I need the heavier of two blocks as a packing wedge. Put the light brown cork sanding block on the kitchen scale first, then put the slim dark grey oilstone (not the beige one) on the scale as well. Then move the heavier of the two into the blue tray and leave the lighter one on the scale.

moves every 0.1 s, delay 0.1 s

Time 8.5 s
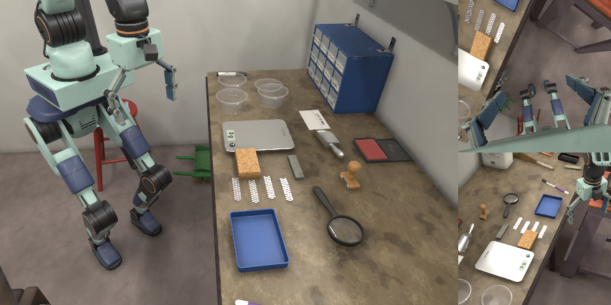C539 R454592409501600500435500424138e400482466

hold
R502500500500501500500
R505501500500502500496
R511502502500503500500
R516502503500505500494
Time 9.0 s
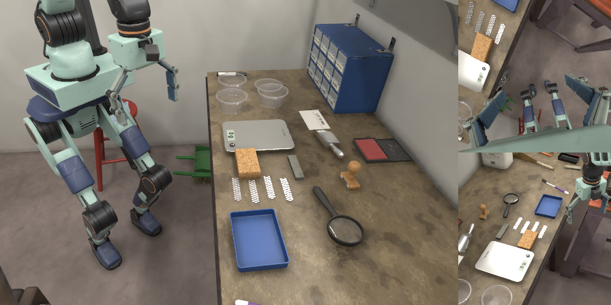C539 R456593410501600500433500426134e402482466

R523503505500507500500
R528504505500509500495
R533505506500510500500
R537506508500512500495
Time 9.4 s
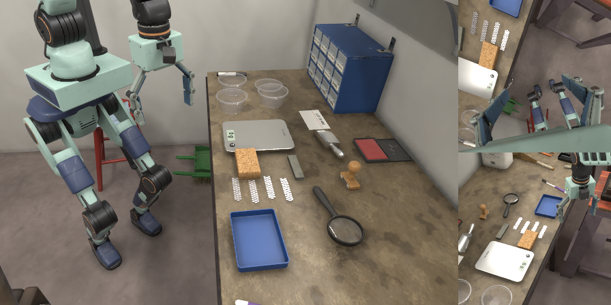C539 R468594412500600500424500435125e409485464

R539508509500513499500
R541510508500513499494
R542511507500513499500
R542513507500513499493
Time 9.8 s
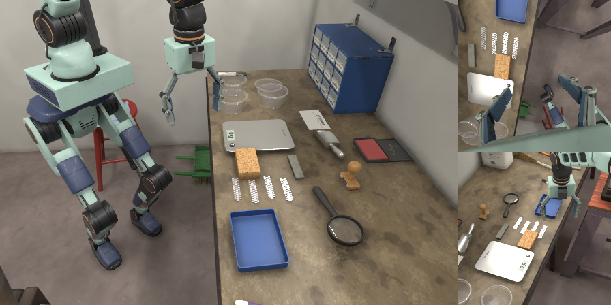C539 R485598415500600500413500451115e420492461

R541516507499514499500
R538519507499514500494
R537522507500513499500
R533524506500512499496
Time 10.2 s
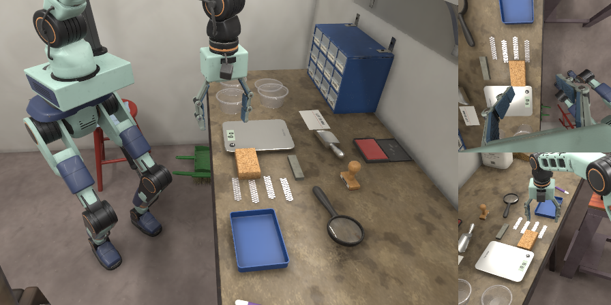C539 R503606418499600500404499470103e434502460

R528525505500512499500
R524526504499511499500
R518524503499509499500
R513520503500507499497
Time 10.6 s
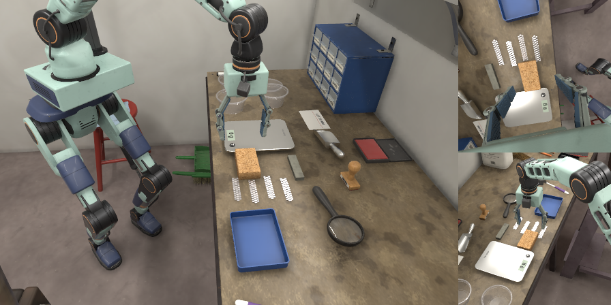C539 R513617420499600499401499487099e443512460

R509516503500505499500
R505511502500504499500
R502506501
hold
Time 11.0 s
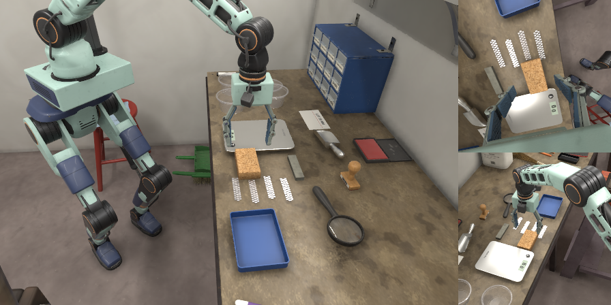C539 R516622421500600500400500493096e446515460

hold
hold
R500504500500500500497
R500509500500500500494
R499515501
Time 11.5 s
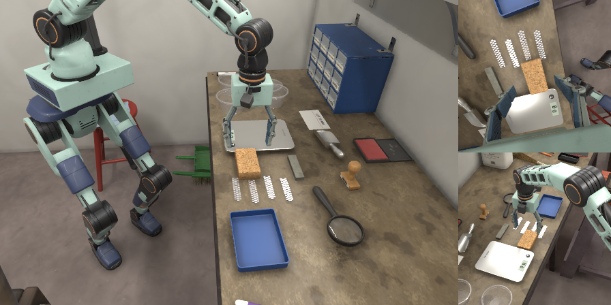C539 R516624421500600500400500493094e447516460

R499519501500500500495
R500523501
R500526501500500500496
R500524500
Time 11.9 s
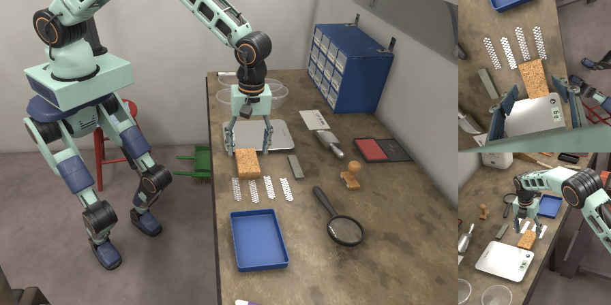C539 R516632421500600500400500493084e449520459

R499522500
R500516500
R500511501
R500505501
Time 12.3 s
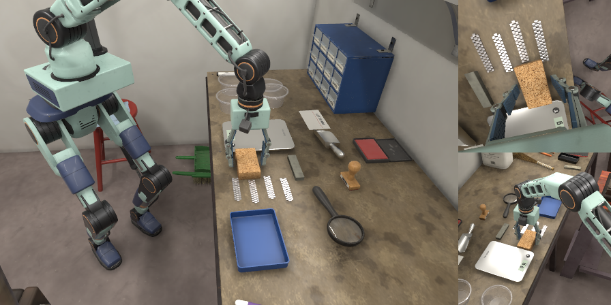C539 R516641421500600500400500493082e451524458

hold
R500500500
R500499500500500500472
R500500500
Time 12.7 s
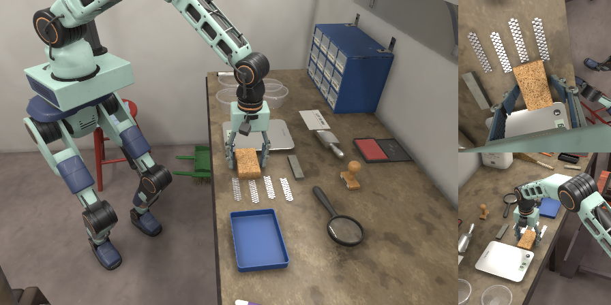C539 R516642422500600500400500493082e451524458

hold
hold
hold
hold
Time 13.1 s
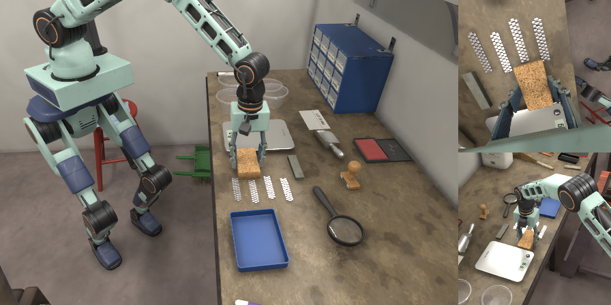C539 R515642422500600500400500493061e451524458

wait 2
R500498500
R500495500
R500490501
R500487503
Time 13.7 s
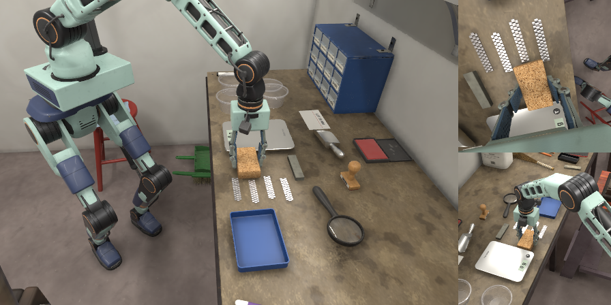C539 R515640422500600500400500493061e450522458

R501484507
R501483511
R502482515
R501484518
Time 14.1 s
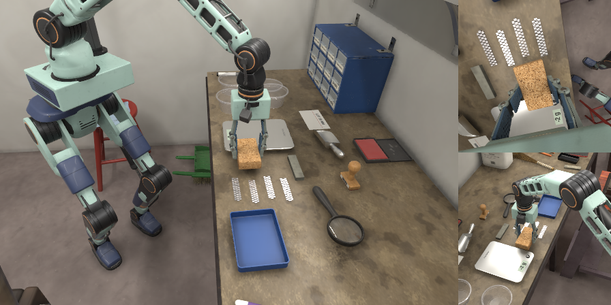C539 R516632426500600500400500493061e449518461

R502486523
R503488526
R504491528
R504495529
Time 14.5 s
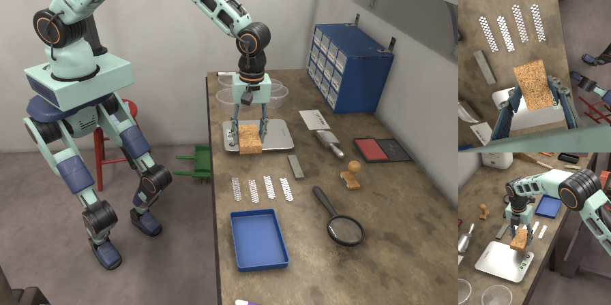C539 R517627437500600499400500493061e447513468

R503499529
R503502528
R503506527
R502509524
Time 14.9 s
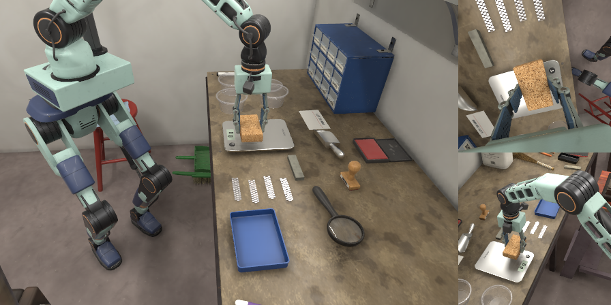C539 R519628449500600499400500493061e448512474

R502513519
R501515515
R501516510
R501513507
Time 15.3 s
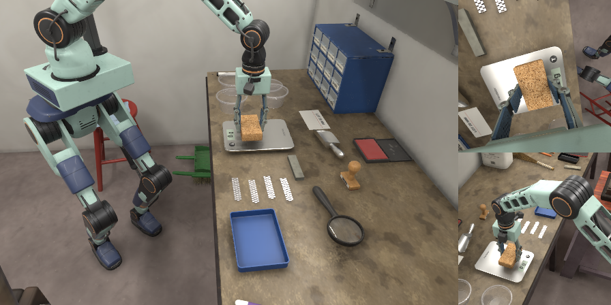C539 R519634456500600500400500493061e450514477

R501509503
R500506501
hold
R500500500
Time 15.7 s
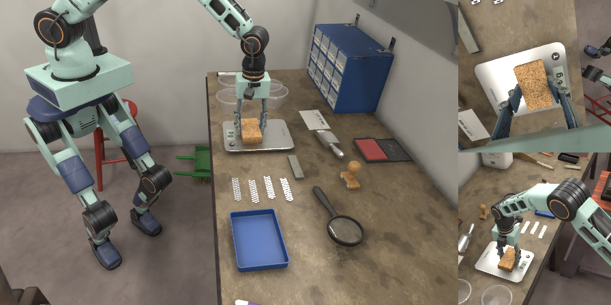C539 R519637457500600500400500493061e451515477

hold
hold
R500500500500500500519
hold
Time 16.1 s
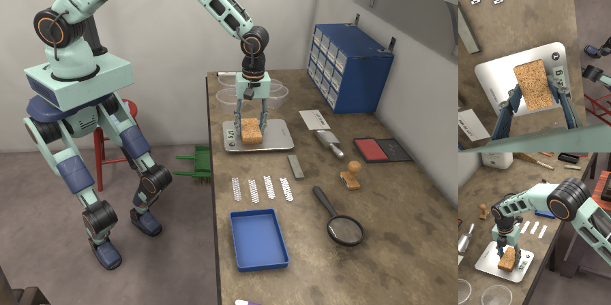C539 R519637457500600500400500493061e451515477

hold
hold
hold
hold
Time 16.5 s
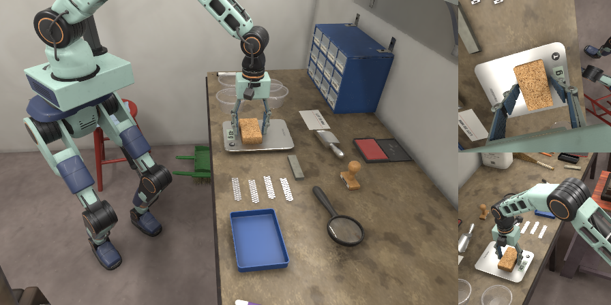C539 R519637457500600500400500493080e451515477

hold
hold
R500497500
R500494500
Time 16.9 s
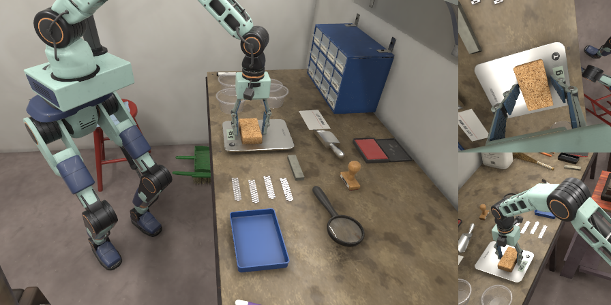C539 R519637457500600500400500493080e451515477

R501490499
R502487497
R505483494499500500500
R507482491497500500500
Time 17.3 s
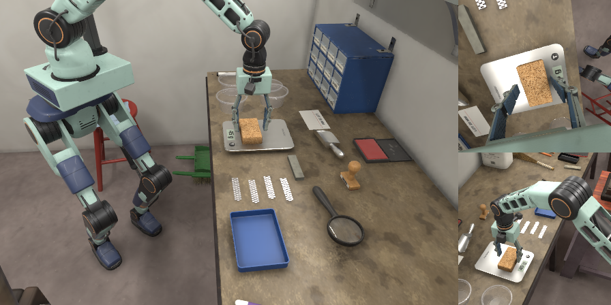C539 R520631456500600499400500493080e450513477

R511482488495500500500
R514483484493500500493
R518486480491500499500
R520488478490500499487
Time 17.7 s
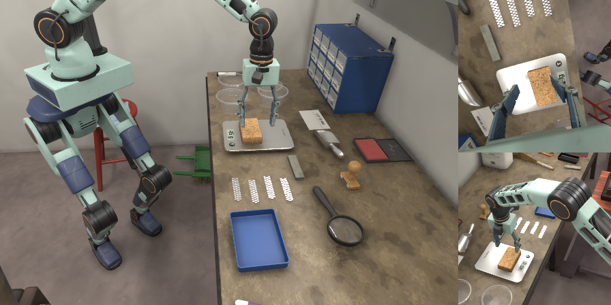C539 R526624449501599489400500493080e451514479

R521492477489500499500
R523494474489500499480
R523497474489499499500
R522501474489499499479
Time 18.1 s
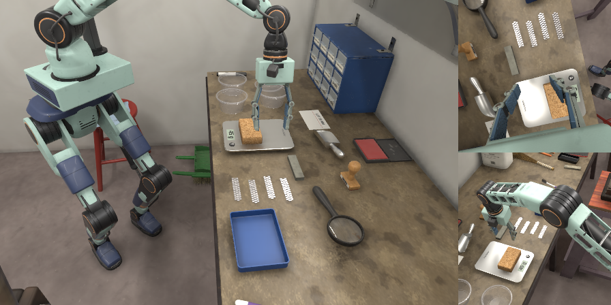C539 R536621438502597474400500492064e456522481

R522504475489500499500
R522507476490500498494
R519510478491500498500
R516511479491500499500
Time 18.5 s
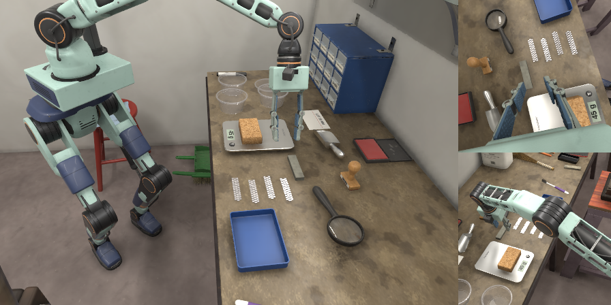C539 R545624427503592460400500493048e462535480

R514513484491500499500
R512514487492499499500
R509514492495499499500
R505513495497500499500
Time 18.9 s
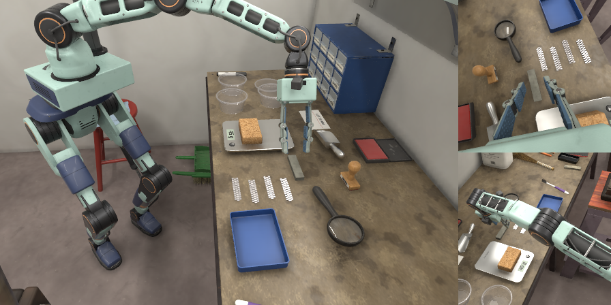C539 R550630422503587451400499492048e465547479

R502510498
R501507499
hold
hold
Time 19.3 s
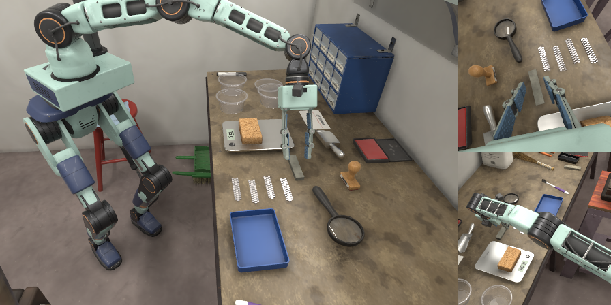C539 R550633421504586450400500492048e466550479

hold
R501503501
R501506500500500500496
R500510500
R500511500500500500494
